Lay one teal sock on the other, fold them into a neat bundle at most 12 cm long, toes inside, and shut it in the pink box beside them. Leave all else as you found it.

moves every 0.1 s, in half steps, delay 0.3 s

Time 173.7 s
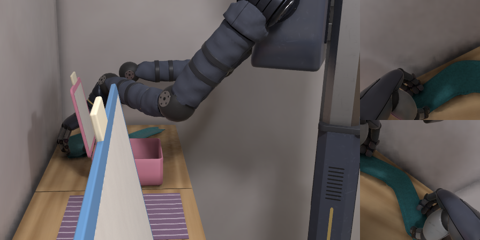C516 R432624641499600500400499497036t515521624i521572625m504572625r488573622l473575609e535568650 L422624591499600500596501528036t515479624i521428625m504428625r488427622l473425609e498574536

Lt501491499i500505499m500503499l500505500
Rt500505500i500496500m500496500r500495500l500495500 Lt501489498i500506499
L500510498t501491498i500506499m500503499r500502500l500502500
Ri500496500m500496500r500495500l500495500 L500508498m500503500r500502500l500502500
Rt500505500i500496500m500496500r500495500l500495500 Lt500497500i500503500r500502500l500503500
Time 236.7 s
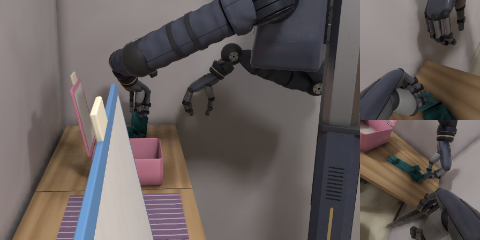C516 R517607638501600501400501500038t515520624i521573625m504573625r488574621l472576609e617582648 L468610634500600500460499409000t517457622i522443626m504446624r488450622l473448609e475546539

L492504477500492498500
L494506477500492498500
L494508479500494500500
L496508481500494500500
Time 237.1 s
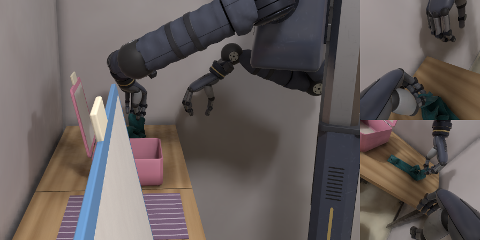C516 R517607638501600501400501500038t515520624i521573625m504573625r488574621l472576609e617582648 L466610629499600500466499406000t516457622i522443626m504446624r488450622l473448609e474547533

L498508484500494500500
L497506486500496500500
L497504490
L499502494500498500500
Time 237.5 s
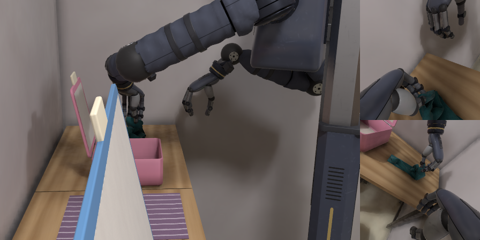C516 R517607638501600501400501500038t515520624i521573625m504573625r488574621l472576609e617582648 L465611625500600500471500404000t516457622i522443626m504446624r488450622l473448609e474547528

hold
hold
L500500500
L500502498
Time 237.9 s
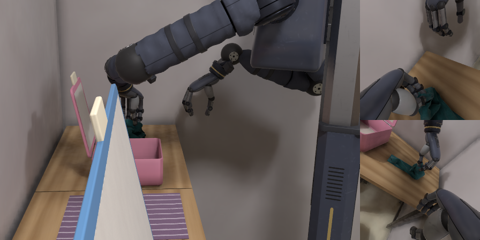C516 R517607638501600501400501500038t515520624i521573625m504573625r488574621l472576609e617582648 L464612623500600500473500404000t516457622i522443626m504446624r488450622l473448609e474548525

L498504496500498500500
L499506494
L499508494500498500500
L499510494500498500500
L499510494500496500500
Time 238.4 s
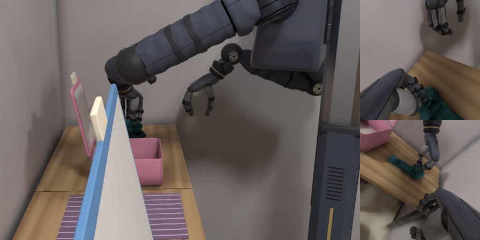C516 R517607638501600501400501500038t515520624i521573625m504573625r488574621l472576609e617582648 L464613622500600500474500403000t516457622i522443626m504446624r488450622l473448609e474548525

L501510494
L500510496500498502500
L498510496500498502500
L498510498500498500500
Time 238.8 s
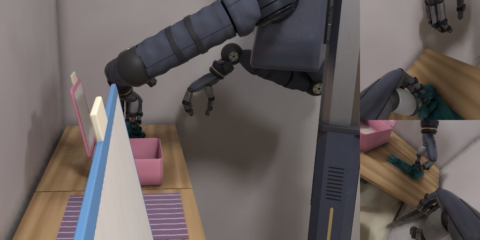C516 R517607638501600501400501500038t515520624i521573625m504573625r488574621l472576609e617582648 L464615621500600500476500403000t516457622i522443626m504446624r488450622l473448609e474549524

L498512498
L500510498500498500500
L500510498
L500512498
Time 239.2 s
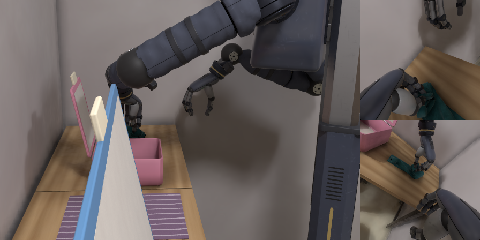C516 R517607638501600501400501500038t515520624i521573625m504573625r488574621l472576609e617582648 L464617620500600500478500403000t516457622i522443626m504446624r488450622l473448609e475550523

L500514498
L500512500
L500510500
L500508500e498496502
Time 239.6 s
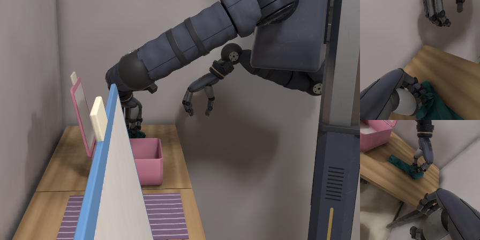C516 R517607638501600501400501500038t515520624i521573625m504573625r488574621l472576609e617582648 L464620620500600500478500402000t516457622i522443626m504446624r488450622l473448609e475551523

L500506500
hold
hold
hold
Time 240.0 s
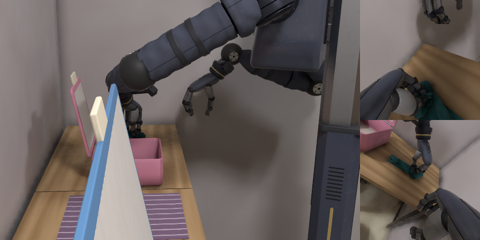C516 R517607638501600501400501500038t515520624i521573625m504573625r488574621l472576609e617582648 L464621620500600500478500402000t516457622i522443626m504446624r488450622l473448609e476552524

L500500500t501484493i498513495m501504498r500498500l499499500
L500498500t500496498i498504498m500498500r500492500l500494500
L500496500t499510501i499495499m500491501r500490500l498488500
L498494500500498498500t499515502i499492500m500489501r500486500l500485500
L498492500t499517502i500491500m500489501r500491500
L500494498t499514502i500494501m500492501r500493500
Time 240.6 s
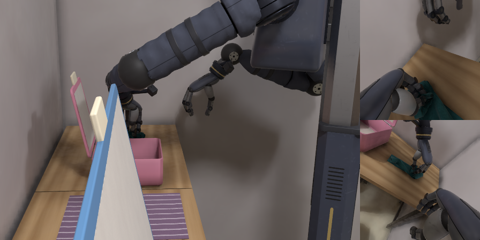C516 R517607638501600501400501500038t515520624i521573625m504573625r488574621l472576609e617582648 L464621620500600500478500402000t516457622i521442625m504444624r488446622l472445609e475551524

Lt500506500i500498500m500498500
Lt500500501m500501500r500499500
Lt500497500i500501500
hold
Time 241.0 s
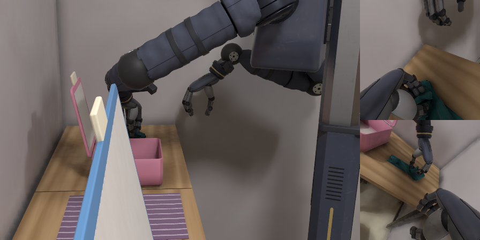C516 R517607638501600501400501500038t515520624i521573625m504573625r488574621l472576609e617582648 L463620620500600500479500402026t515474624i521434625m504432625r488434622l472432609e475551523

hold
hold
L500490500t500505500i500494500m500495500r500494500l500494500
L500482500
L498476500500498502500t500505500m500495500
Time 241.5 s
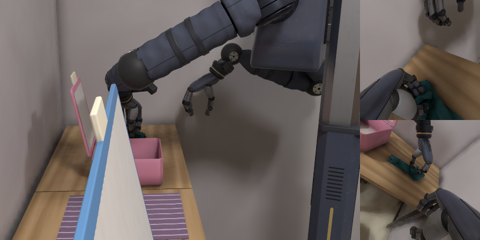C516 R517607638501600501400501500038t515520624i521573625m504573625r488574621l472576609e617582648 L463620620500600500479500402023t515472625i521434625m504434625r488434622l472432609e475551523

L500474500500496502500
L500472500
L500474498500496500500
L501476490500490500500
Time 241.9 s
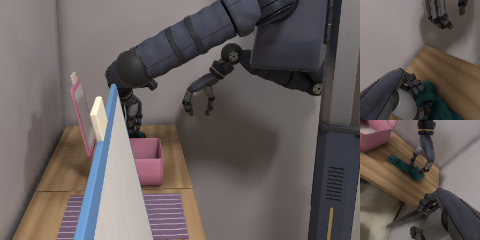C516 R517607638501600501400501500038t515520624i521573625m504573625r488574621l472576609e617582648 L463616620500600500480500402033t515477625i521429625m504429625r488428622l472426609e474549522

L504480480500484500500
L503482470500480500500
L504484462500480500500
L504490458500480500500
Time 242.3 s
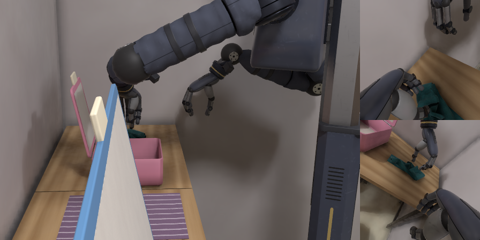C516 R517607639501600501400501500038t515520624i521573625m504573625r488574621l472576609e617582648 L464611618499600500486500401034t515478625i521428625m504428625r488428622l472426609e473547520

L506496458500480498500
L506500460500480498500
L506504464500480500500
L505506466500482500500
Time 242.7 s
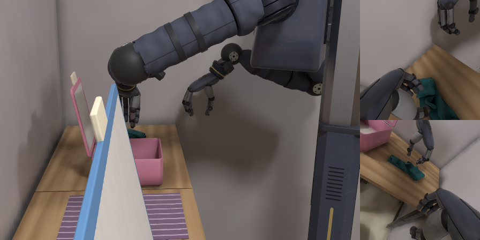C516 R517607638501600501400501500038t515520624i521573625m504573625r488574621l472576609e617582648 L464608610499600500501500400034t515478625i521428625m504428625r488428622l472426609e473545510

L505506468500484500500
L503510472500486500500
L502510476500488500500e508500479
L504510478500490500500
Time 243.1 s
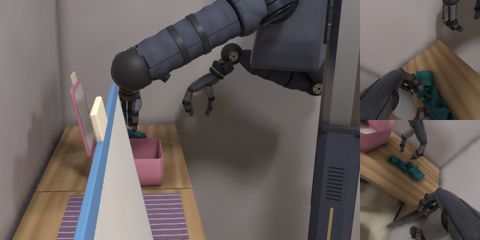C516 R517607638501600501400501500038t515520624i521573625m504573625r488574621l472576609e617582648 L465609603500600500515500401034t515478625i521428625m504428625r488428622l472426609e475547501

L504508482500492500500
L503506490498494500500
hold
L500498500500500500500
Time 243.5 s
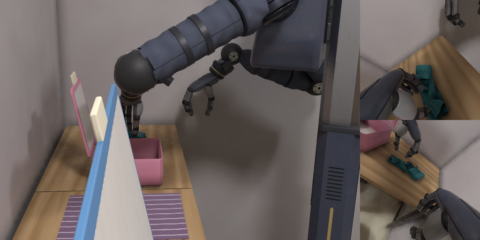C516 R517607638501600501400501500038t515520624i521573625m504573625r488574621l472576609e617582648 L466611598500600500523500403034t515478625i521428625m504428625r488428622l472426609e477547496

hold
L500500500t500497500r500502500l500502500
L502506500500498500500t500498500i500502500m500502500
L504510498500494500500
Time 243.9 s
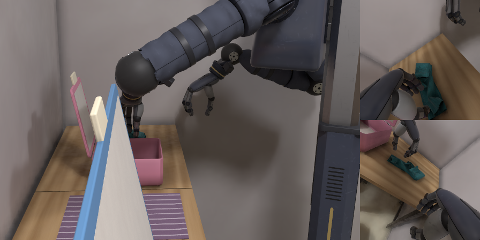C516 R517607638501600501400501500038t515520624i521573625m504573625r488574621l472576609e617582648 L466611597500600500525500403034t515478625i521428625m504428625r488428622l472426609e478548495

L506514497500492500500m500502500
L506516497500492500500
L506522497500490500500
L504522498500490500500
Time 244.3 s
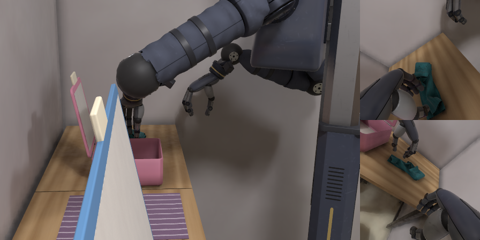C516 R517607638501600501400501500038t515520624i521573625m504573625r488574621l472576609e617582648 L467613597500600500528500404031t515476625i521430625m504430625r488430622l472428609e478549495

L504522498500492500500
L502520500500494500500
L502518500500496500500
L500512500
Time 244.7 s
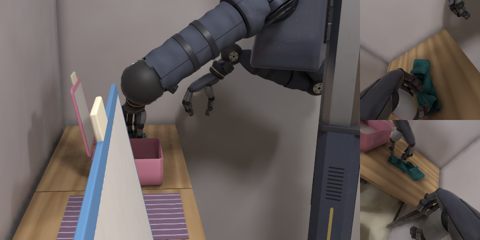C516 R517607638501600501400501500038t515520624i521573625m504573625r488574621l472576609e617582648 L468617596500600500534500406030t515476625i521430625m504430625r488430622l472428609e481552494

L500506500
hold
hold
hold
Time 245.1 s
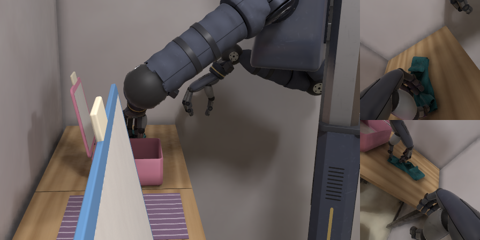C516 R517607638501600501400501500038t515520624i521573625m504573625r488574621l472576609e617582648 L468620596500600500537500407030t515476625i521430625m504430625r488430622l472428609e482555495

L500502498
L500504498
L500506500
L500508500500498500500
L500508500
L500508500
